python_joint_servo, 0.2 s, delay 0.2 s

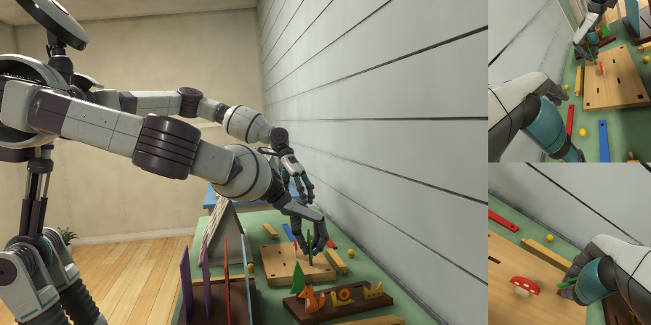R joints 87 32 -100 91 34 -60 82, 775 -69 840, 2 0 -100, 100 -4 2, 1, tips 22 48 154, 29 68 154, 6 71 154. L joints 108 44 -121 75 137 -38 -61, 797 256 934, 0 0 -100, -43 90 0, 119, tips 21 14 152, 30 -130 154, 6 -130 154. Torso joints 534. Base. Camera 555 -1224 1252, 4 99 -11, 100 -5 -9
right.servo_j([1.514, 0.567, -1.741, 1.588, 0.592, -1.044, 1.425])
right.gripper.move(0.001)
right.move_thumb(0.022, 0.048, 0.154)
right.move_index(0.029, 0.068, 0.154)
right.move_middle(0.006, 0.071, 0.154)
left.servo_j([1.880, 0.769, -2.103, 1.303, 2.384, -0.667, -1.063])
left.gripper.move(0.119)
left.move_thumb(0.021, 0.014, 0.152)
left.move_index(0.030, -0.130, 0.154)
left.move_middle(0.006, -0.130, 0.154)
torso.move(0.534)
base.move(0.000, 0.000, 0.000)

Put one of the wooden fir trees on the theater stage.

right.servo_j([1.504, 0.566, -1.741, 1.583, 0.582, -1.039, 1.429])
right.gripper.move(0.000)
right.move_thumb(0.023, 0.060, 0.150)
right.move_index(0.029, 0.058, 0.151)
right.move_middle(0.006, 0.067, 0.152)
left.move_thumb(0.021, 0.013, 0.152)
